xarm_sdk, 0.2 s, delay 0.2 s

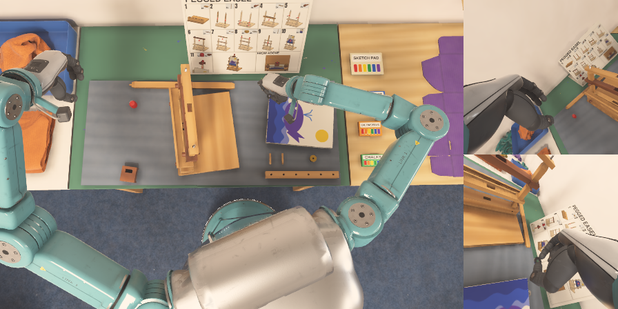R 478 -245 185, 0 0 -100, 91 42 0, 4, tips 18 32 107, 18 59 108, 6 44 68. L 561 224 508, 0 0 -100, -91 42 0, 33, tips 15 -23 125, 24 -70 125, 7 -71 126. Base. Camera 188 13 1154, 16 -7 -98, -38 -93 0
right.set_servo_cartesian([478.4, -244.7, 185.3, 179.8, -0.2, 114.9])
right.set_gripper_position(37)
right.move_thumb(18.1, 32.5, 106.9)
right.move_index(18.1, 59.2, 108.0)
right.move_middle(6.4, 44.1, 67.8)
left.set_servo_cartesian([560.6, 223.8, 507.9, 180.0, 0.1, -115.1])
left.set_gripper_position(289)
left.move_thumb(15.5, -22.9, 124.6)
left.move_index(23.8, -70.1, 125.2)
left.move_middle(6.8, -71.0, 125.7)
base.move(0.0, 0.0, 0.0)

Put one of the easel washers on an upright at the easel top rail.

right.set_servo_cartesian([497.8, -213.4, 213.8, 179.1, -0.6, 114.9])
right.set_gripper_position(4)
right.move_thumb(18.5, 35.1, 105.8)
right.move_index(19.1, 56.1, 106.0)
right.move_middle(6.4, 44.2, 68.0)
left.set_servo_cartesian([560.5, 223.3, 508.1, 180.0, 0.1, -115.1])
left.set_gripper_position(293)
left.move_thumb(15.6, -23.4, 124.7)
left.move_index(23.8, -70.8, 125.1)
left.move_middle(6.8, -70.9, 125.7)
base.move(0.0, 0.1, 0.0)
